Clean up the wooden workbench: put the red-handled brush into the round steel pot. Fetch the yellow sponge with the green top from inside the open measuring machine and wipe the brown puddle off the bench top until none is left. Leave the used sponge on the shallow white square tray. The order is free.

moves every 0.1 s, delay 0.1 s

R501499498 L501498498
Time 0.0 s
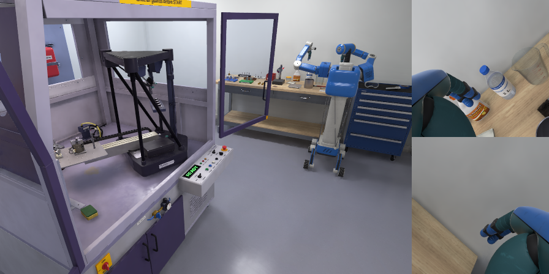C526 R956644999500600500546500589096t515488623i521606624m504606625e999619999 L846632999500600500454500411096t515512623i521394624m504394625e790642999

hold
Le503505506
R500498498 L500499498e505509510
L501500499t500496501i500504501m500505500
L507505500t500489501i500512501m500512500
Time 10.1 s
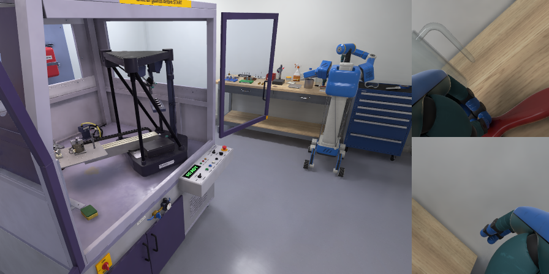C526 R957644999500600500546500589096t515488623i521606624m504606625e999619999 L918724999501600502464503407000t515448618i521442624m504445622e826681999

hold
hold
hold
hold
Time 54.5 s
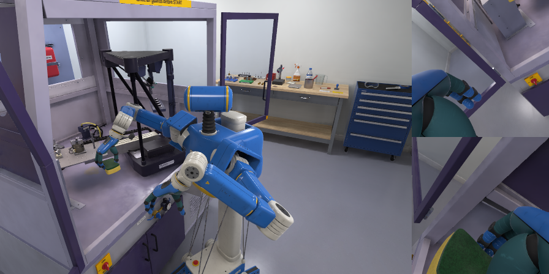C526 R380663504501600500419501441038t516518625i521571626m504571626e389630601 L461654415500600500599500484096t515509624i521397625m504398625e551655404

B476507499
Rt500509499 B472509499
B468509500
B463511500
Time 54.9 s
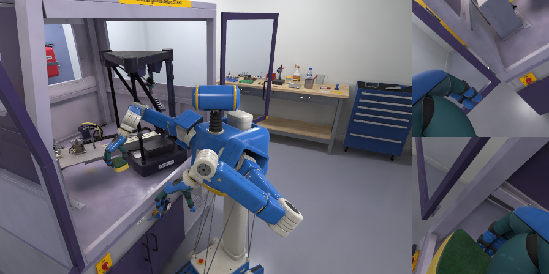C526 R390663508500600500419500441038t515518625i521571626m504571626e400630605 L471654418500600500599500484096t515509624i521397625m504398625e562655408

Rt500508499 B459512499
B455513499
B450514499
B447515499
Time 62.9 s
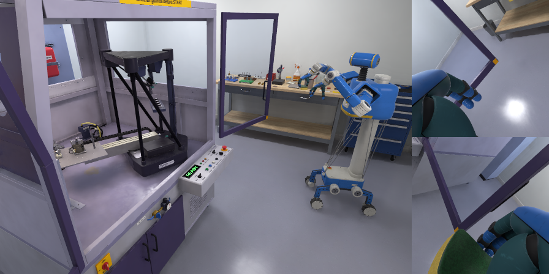C526 R743663873500600500403500523038t516518625i521571626m504571626e822630930 L728654754499600500552500415096t515509624i521397625m504398625e777655679

B499497497
B503495494
B507488486
B511480477
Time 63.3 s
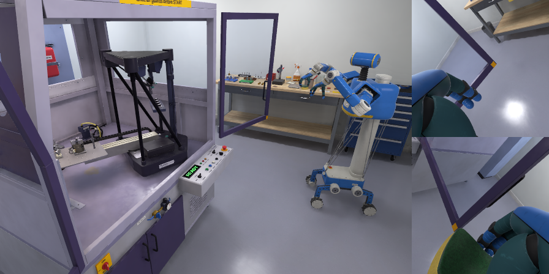C526 R745662876500600500403500524038t516518625i521571626m504571626e825630934 L728654756500600501550501414096t515509624i521397625m504398625e774655683

B515473468
B518466459
B521459451
B525453443
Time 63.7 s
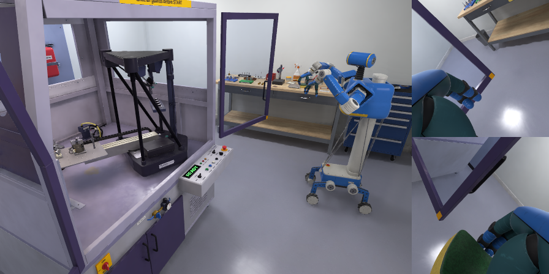C526 R750662900501600500406500534038t516518625i521571626m504571626e839630951 L721655783500600501541501409096t515509624i521397625m504398625e757654709

B527449438
B529444433
B530440428
B532437424
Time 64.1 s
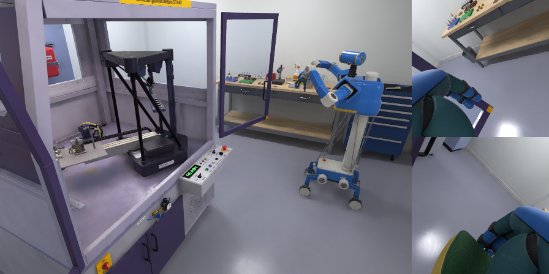C526 R765663942500600500414500551038t516518625i521571626m504571626e863630976 L715655832500600500524500403096t515509624i521397625m504398625e737655754

B532435422
B532435422
B533433421
B532436424
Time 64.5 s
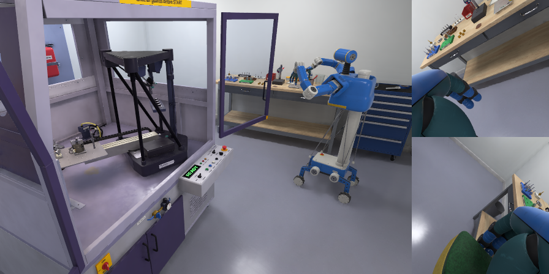C526 R795663989500600500428500569038t516518625i521571626m504571626e897630999 L721655893500600500501500400096t515509624i521397625m504398625e725655811

B531438425
B529441429
B527446434
B526450439
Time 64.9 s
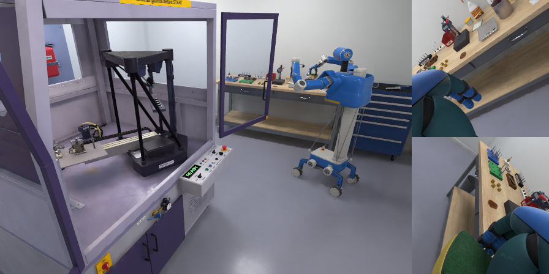C526 R832663999500600499444501583038t516518625i521571626m504571626e933630999 L740654947500600500480500402096t515509624i521397625m504398625e725655864

B523456446
B520462454
B517468462
B514476470
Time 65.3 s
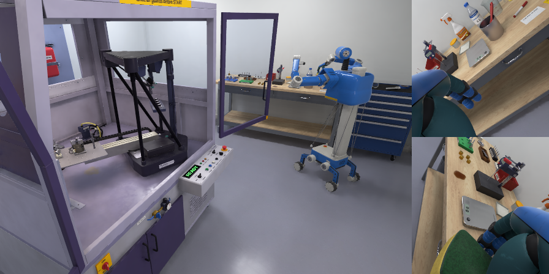C526 R863663999500600499457500590038t516518625i521571626m504571626e958630999 L760654983500600500465500406096t515509624i521397625m504398625e732655900

B509483479
B505491488
hold
hold
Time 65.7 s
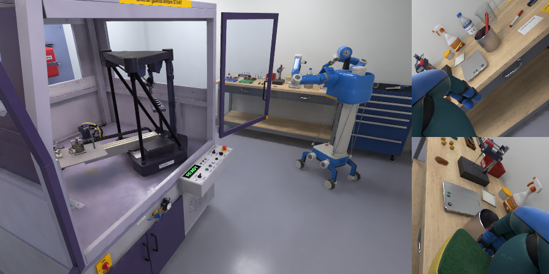C526 R875663999500600499462500592038t516518625i521571626m504571626e965630999 L768654994499600500460500408096t515509624i521397625m504398625e735655910

hold
hold
hold
hold
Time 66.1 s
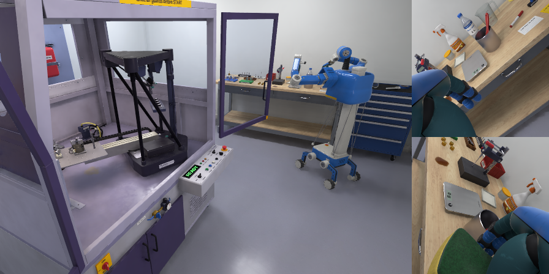C526 R873662999500600500462500592038t516518625i521571626m504571626e965630999 L766654993500600501461501408096t515509624i521397625m504398625e734655910

hold
hold
hold
hold
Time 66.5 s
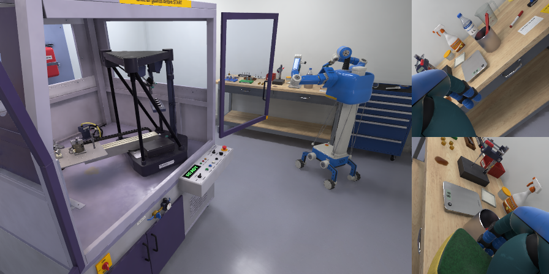C526 R873663999500600500462500592038t516518625i521571626m504571626e965630999 L767654993500600500461500408096t515509624i521397625m504398625e735655910

hold
B501501499
B504504497
B509508495
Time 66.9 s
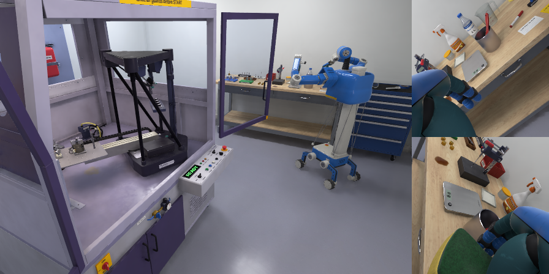C526 R873662999500600500462500593038t516518625i521571626m504571626e965630999 L767654993500600501460500408096t515509624i521397625m504398625e734655911

B514513492
B519518489
B523523486
B528527484
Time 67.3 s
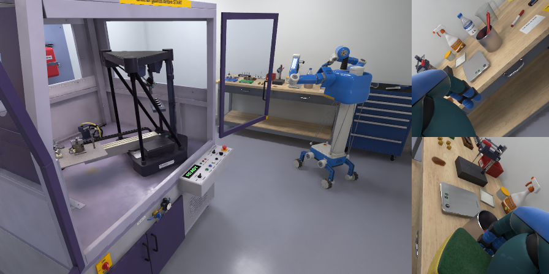C526 R870663999500600500465500594038t516518625i521571626m504571626e958630999 L762654999500600500458500409096t515509624i521397625m504398625e724655919

B532530481
B536533479
B540537476
B544541474
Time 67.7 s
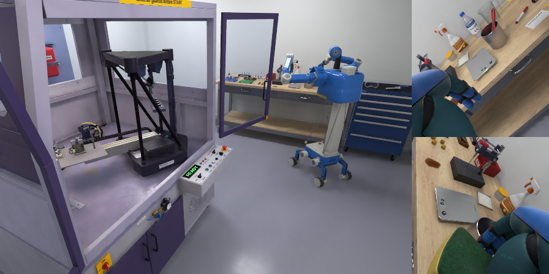C526 R860662999500600500470500595038t516518625i521571626m504571626e946630999 L749654999500600501453500412096t515509624i521397625m504398625e706655937

B546543473
B550546471
B551547470
B553549469
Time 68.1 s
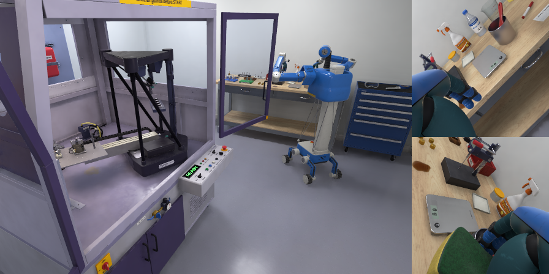C526 R847662999500600500478500598038t516518625i521571626m504571626e930630999 L733654999500600500446500416096t515509624i521397625m504398625e683655963

B554550468
B556551468
B556551468
B556551467
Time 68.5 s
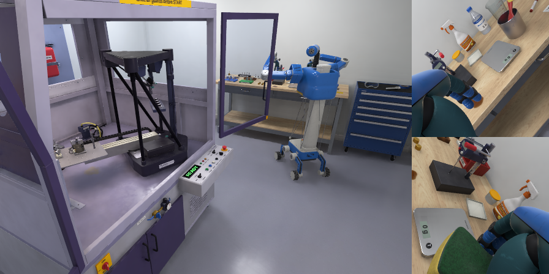C526 R833662999500600500487500599038t516518625i521571626m504571626e912630999 L716654999500600500438500421096t515509624i521397625m504398625e660655994

B555550467
B554550468
B553548469
B552548470
